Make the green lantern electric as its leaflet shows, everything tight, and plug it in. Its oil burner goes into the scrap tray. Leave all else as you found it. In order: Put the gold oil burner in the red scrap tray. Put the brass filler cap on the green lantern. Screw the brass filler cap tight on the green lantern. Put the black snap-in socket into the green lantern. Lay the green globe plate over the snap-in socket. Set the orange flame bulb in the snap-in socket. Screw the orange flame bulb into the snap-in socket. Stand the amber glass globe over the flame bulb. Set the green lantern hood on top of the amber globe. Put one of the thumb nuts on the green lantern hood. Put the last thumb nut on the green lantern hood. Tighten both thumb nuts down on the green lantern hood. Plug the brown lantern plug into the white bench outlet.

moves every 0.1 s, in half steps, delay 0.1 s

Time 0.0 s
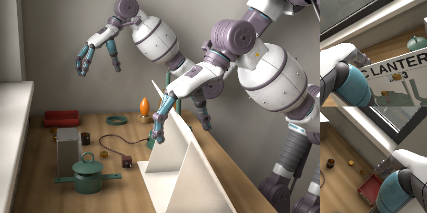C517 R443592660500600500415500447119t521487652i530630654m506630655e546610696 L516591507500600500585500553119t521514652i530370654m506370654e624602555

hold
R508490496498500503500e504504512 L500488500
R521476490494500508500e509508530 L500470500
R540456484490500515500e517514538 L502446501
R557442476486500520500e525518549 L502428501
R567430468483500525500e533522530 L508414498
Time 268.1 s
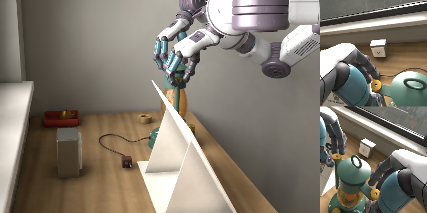C517 R511579631515596477416500446034t521531653i534585655m509585654e615585697 L516580592481596521570498572034t521468653i534414655m509414654e551513484

R501500498
hold
L502498497500500500500
hold
hold
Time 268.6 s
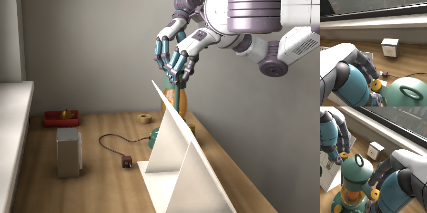C517 R512579631516596478421499438034t521531653i533585655m509585654e612584697 L516580592478596517560500580034t521468653i534415655m509415654e550515493

Rt500502501i500496500m500497500 L499502502t501499500i500503500m500502500
Rt500506501i500493500m500493500 Lt500495500i500507500m500506500
Rt500509500i500493500m500491500 Lt500492500i500509500m500509500
Rt500506500i500494500m500495500 Lt500490501i500505500m500510501
Rt500505500i500494500m500500499 Lt500501500i499501499m500498500
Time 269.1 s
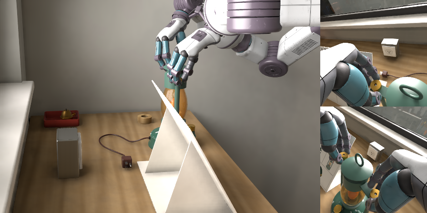C517 R512579631516596478421499438021t521537653i533578655m509579655e612584697 L516580592478596517560500580021t521463653i534420655m509422654e550515493

Rt500502499i500499499m500498499 Lt501499499i499502499m500497499
Rt501507498i500498499m500495499
Rt501508497i500498498m500494498 Lt501499499m500499499
Rt500505498i500499499m500495498 Lt500501500i500502499m500499500
Rt500504499i500499500 Lt500498500i500505499m500502500
R500500500501512498500i500500501 L499500497500518500500
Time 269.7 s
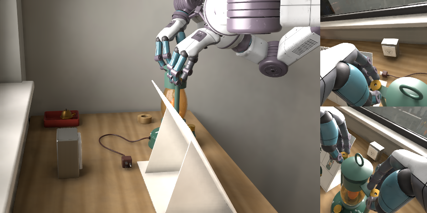C517 R512580631516596478421499438017t522539653i533573653m509579654e612584697 L516580592478596517560500580022t522462652i534420655m509420653e550515493

R500500500501540498500m500496499 L496500495500554500500
R503502499500564500500t500505499 L494500491500584500500t500497499i499505499m500501500e519466397
R503500495500572500500t500506499 L495498489500594500500t500495499i499505499m500502500e527466385
R502500497502572501500t500507498i499499499m499495498e527530485 L494498491503592499500t501494499i499506499e532476389
R499502497502572501500t501508498i499498499m499493498e514532476 L492500494503586499500t501493498i499507498m500502499e533488399
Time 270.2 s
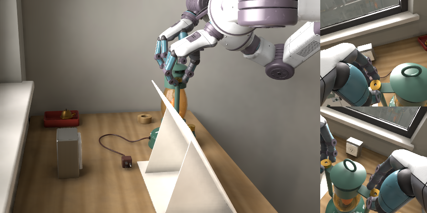C517 R511579631507596473403500477017t521539653i534573654m509579655e619586697 L515580591490597524593501536018t522460652i534420655m509423653e553510477

R501504496502574501500t501509498i500498499e503534471 L491500496503580499500t500493498i499508498m500502499e531492415
R501502496500578500500t501511497i500497499e486530464 L491498499503574499500t500492498i498509498e526490433
R501502496501582498500t502512497m500492497e469532453 L492500502503570499500t499491498i498511498m501501501e522488450
R499502494501588498500 L493500503503564499500i498512497m501499502e516486465
R499502494503576499500 L494500505504548498500m501497502e509488480
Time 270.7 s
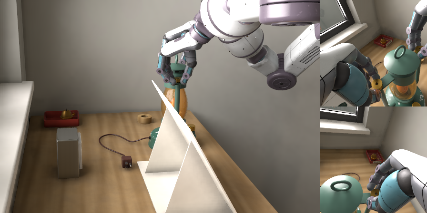C517 R511580630488596474410500544015t520540653i533571653m509579655e618595689 L514580590508597525596500471013t522458652i534420656m508430651e560506458

R499502497503544499500t503510498 L497500505504526498500m501494502e505496489
Lt501492498m501494503
Ri500499500m499488496 Lt501493498m500498501
Lt502496499i498508498m500501500
L501500498t503495498i498509497
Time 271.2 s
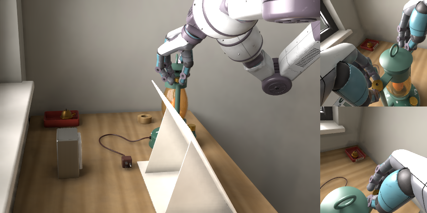C517 R510580630481596479425499566012t523542653i533570653m510579655e612598682 L513580591512596524589500455014t520458652i534421655m509426653e561504456

Rt500505499m499494498 Lt502497499i499505498
Rt500501500m500500499 Lt500499500i500501500m500499500
R500502500499484497500t500499500i500501500m500501500 L503500499500490500500t499500500i501500500
R500504500501448498500i500502500m500501500 L506500499500470500500t500501500i500499500m500498500
R501504503500422500500t500498500m500501500 L507502500500450500500m500498500
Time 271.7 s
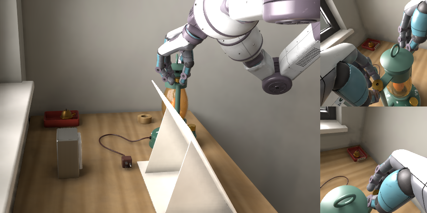C517 R510580630483596478420500561013t524542653i533570653m510581655e612598682 L514580590511596525591500459016t519459652i535419656m509426653e561505456

R501502506500414500500t499498500i500502500m500501500 L508500503499438502500t500502500i500499500m500498500e485512533
R501500506497416501500t497493500i500505500m500505500 L507500505499430502500t500505500i500496499m500495500e478508550
R499500504497420501500t496488500i501511501m500506499 L507498505499424502500t501508501i499494499m500492501e472506566
R498500503497424501500t496489500i501511501m499503499 L508502503497420501500i499496499m500493501e470512583
R496498502497426501500t499495500i500508501e488472518 L508500506497414501500t502505501i500499500m500495501e467512601
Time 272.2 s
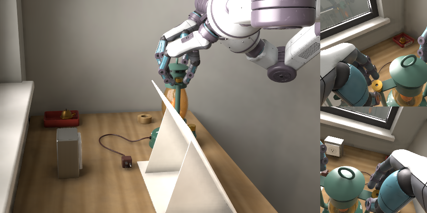C517 R511580630502596474400500494029t522533653i533579653m510586655e620589696 L515580591496596528599500516029t520466653i534414655m509418653e557509464

R498496503497426501500i500504501e473474511 L509500508497408501500i500501500e469518617
R499502502497426501500t500501501e463478504 L508502510497402501500e471530628
R498498503497440501500 L506502509496418499500i500501500e479530609
R496498502497466501500 L503500507496454499500
R500498500498488499500 L502500501
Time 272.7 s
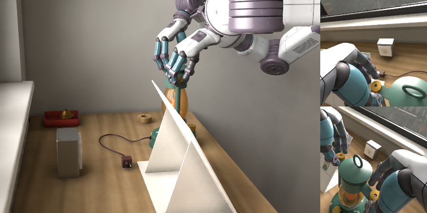C517 R511580631516596478420500440034t521530653i534585654m509586655e614582699 L516580592478596518562499578034t521469653i534415654m509415654e551515489

hold
hold
hold
hold
Rt500505500i500498500m500497500 Lt500496500i500503500m500502500
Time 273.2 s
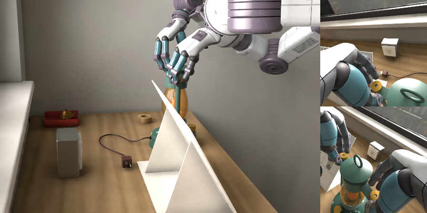C517 R512579631517596478421500439034t521531654i534584654m509586655e613582699 L516580592478596517561500580034t521469653i534415655m509415654e550515493

Rt500508500i500494500m500493500 Lt500493500i500506500m500506500
Ri500491500m500490500 Lt500490500i500509500m500509500
Rt500502499i500499500m500500499 Lt500495500i500505500m500506500
Rt501505498m500501499 Lt500501500i500505500m500504500
Rt501510497i500501499m500500498 Lt500497499i499502499m500499500
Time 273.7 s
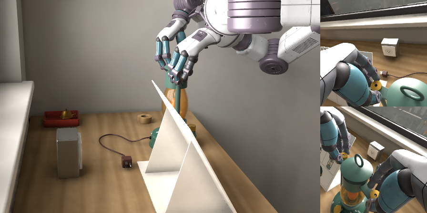C517 R512579631517596478421500439024t521535654i534579654m509580654e613582699 L516580592478596517561500580020t521463654i534421655m509423654e550515493

Rt502513497i499497499m500496499 Lt500492498i499504499m500501499
Rt501513497 Lt501486496i499506498m500504498
Ri500497499m500496499 Lt501485496i499507498m500505498
Rt501510497m500495498 Lt502487497
R499500497500512500500i500498500 L498500496500516500500i499508498
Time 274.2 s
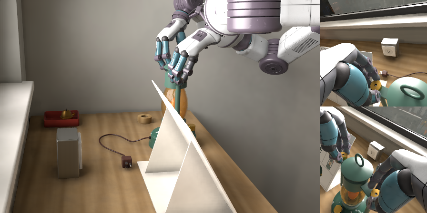C517 R512580631517596478421500439018t522539653i533576653m509580654e613582699 L516580592478596517561500580016t521460653i534422655m509427652e550515493

R499502497500540500500t501510497m499494498 L493502493500554500500e511476435
R501502496500562500500 L492502490500584500500e519466397
R502500494500572500500 L492500487502594501500e527470383
R499502494500574500500t500510498 L490502490503592499500e530482388
R498502496500574500500e512530479 L488502492503586499500e534488397
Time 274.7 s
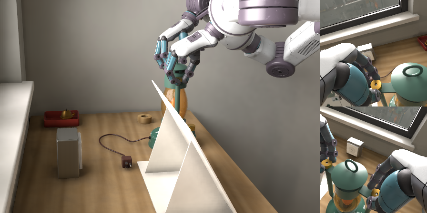C517 R511580631506596473403500477016t521540652i533575653m508580653e619585699 L516580591490596525593501536015t522459653i535421655m509428652e553510477

R499502497502576501500e499532470 L489502495503580499500e531490415
R501502496503578499500i500499500e484534460 L491502496503574499500t501489497i498510497e527492431
R501502496501582498500 L489502498503570499500e522490450
R498502496501588498500m500492498 L491502499503564499500e516486465
R498502496503576499500 L491502499503550499500
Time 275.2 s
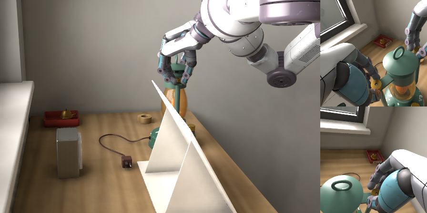C517 R511580630488596474410500543016t521541652i533574653m509581654e619593691 L514580591508596525596500471013t522459653i535421655m509431651e560506458

R498502496503544499500 L494502498503526499500m500497502
R499504497501516498500
R500504500
hold
Rt502507499i500499500m499492498 Lt501492498i498509497
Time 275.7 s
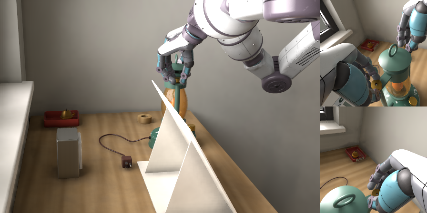C517 R510579630481596479425500566016t520541652i533574653m509582655e612597684 L514580591512596524590500455013t522459653i535421655m508431651e561504456

Rt501503499m500497499 Lt500497499i499503499m500499501
R500504500501498498500t500499500i500501500m500501500 L500502500t500501500i500499500m500499500
R499506502501468498500 L503502499500482500500
R501504503499432497500t500499500i500502500m500501500 L506502499500458500500t500501500m500498500
R501504506498414499500i500502500m500501500 L508502503500442500500t500501500i500499500e488516525
R502502508497416501500t499497500i500503500m500503500 L508500506500434500500t500503500i500498500m500496501e481510543
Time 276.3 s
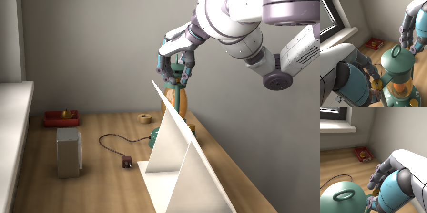C517 R510580630487596477412500548018t520540653i533575653m509583655e615594689 L514580590509596526595500467016t522460653i535418656m508430650e561506456

R502498508496420502500t499492500i500506501m500505500 L508498506500428500500t500507500i499495499m500490502e477508559
R501498506497424501500t500491500i501507501m500503500 L509500504497422501500t500507500i499496499m501488503e472510577
R499498504497426501500t501494500i501506501m499500500 L508502506497416501500i499499499m501487503e466512596
R499502504497428501500m500498500 L509504508497412501500t500503500m501493502e466518610
R497500505497426501500i500502500e471478507 L509502511497406501500m500498501e470526622
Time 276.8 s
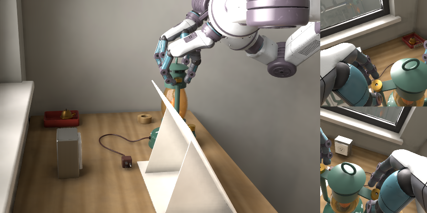C517 R512580631506596474402501481033t520531653i534583654m509587655e621584700 L515580591492596527595500531032t521468653i534414654m509417653e555509471

R498496503497430501500 L507496512497406501500e477530627
R499498502497452501500 L506500509496434499500
R500500500498478499500
L500500500497494501500
hold
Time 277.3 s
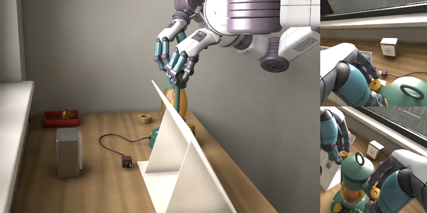C517 R512580632517596478421500438034t521531653i534584654m509585655e614580701 L516580592478596517561500580034t521469653i534415654m509415654e550516492

Rt501500501 L503502499
R499502502
Ri500501501
L500500500
hold
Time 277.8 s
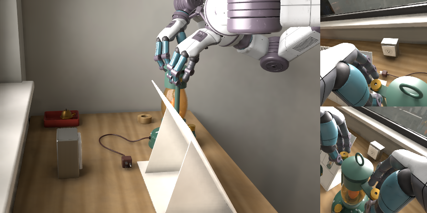C517 R512580631517596478421500438034t521530654i533585655m509585655e614580701 L516580592478596517560500580034t521469653i534415654m509415654e550516493

hold
hold
hold
Rt500505500i500495500m500496500 Lt500497500i500502500m500503500
Rt500508500i500491500m500493500 Lt500494500i500506500m500506500
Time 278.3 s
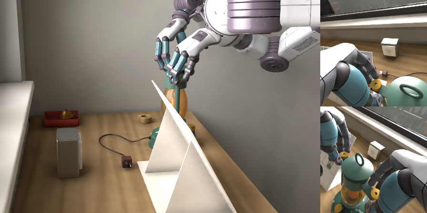C517 R512580631517596478421500438034t521531654i533585655m509585655e614580701 L516580592478596517560500580034t521469653i534415654m509415654e550516493

Rt500510500m500490500 L501500498t500491500i500509500m500509500
Rt500506499i500493499m500498499 Lt500491500i500510500m500505500
Rt500502499m500500499 Lt500497500i499498500m500505500
Rt500505498i500497499m499496498 Li499502499m500501500
Rt501509498i499496499m499493498 Lt500496498i499505498m500502499
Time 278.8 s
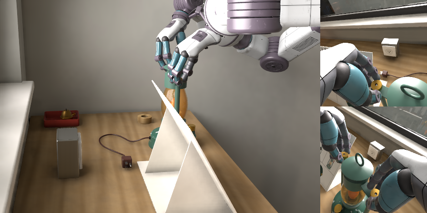C517 R512580631517596478421500438019t522538653i533574655m509581655e614580701 L516580592478596517560500580019t521461654i535420655m509424654e550515493

Rt501512496i499495498m499490497 Lt501491497i499508498m500503498
R500500500500514500500t501512497 L498500499500518500500t501489497i499509498m500504498
R502500501500540500500 L496500495500554500500e509474436
R503500499500562500500 L494498491500582500500i499509498e518464399
R505500496500572500500t499511497 L494498491500594500500t502493498e526468384
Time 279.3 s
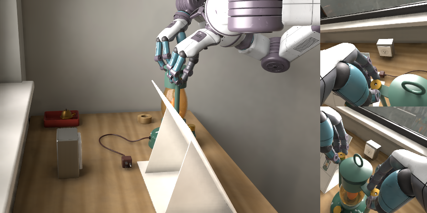C517 R512580631515596476415500448015t523540653i533572653m509579655e616580701 L516580592481596519572500569015t521458652i534420655m509427653e551513488

R502502497502574501500e528528490 L493500493503592499500t502491498e530480388
R501502498502574501500e514530480 L492500494503586499500i498510498e533486399
R501500498500574500500e499532473 L492500497503580499500i498511497m500501500e531492415
R501502498501578498500e483532464 L493500500503574499500t502491497e527492431
R501502498501582498500 L493500500503568499500e522490450
